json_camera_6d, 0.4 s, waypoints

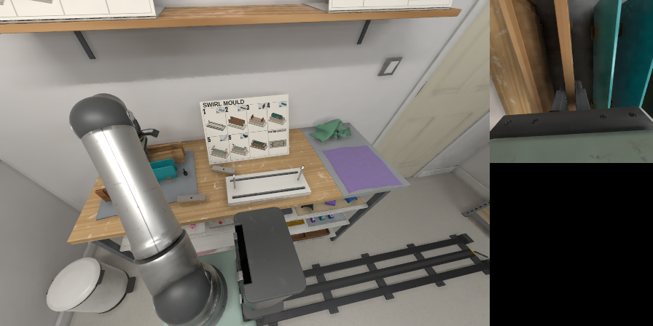R -456 -16 822, 0 67 74, 27 72 -64, 12. Base. Head -100 48. Camera 1526, 0 -67 -74
{"arm": {"position": [-0.456, -0.016, 0.822], "rotation": [0.963, -0.199, 0.180, 0.269, 0.717, -0.644], "gripper": 0.012}, "base": [0.000, 0.000, 0.000], "head": [-1.745, 0.838]}

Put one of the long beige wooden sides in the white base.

{"arm": {"position": [-0.456, -0.020, 0.818], "rotation": [0.964, -0.198, 0.180, 0.267, 0.718, -0.643], "gripper": 0.000}, "base": [0.000, 0.000, 0.000], "head": [-1.744, 0.838]}
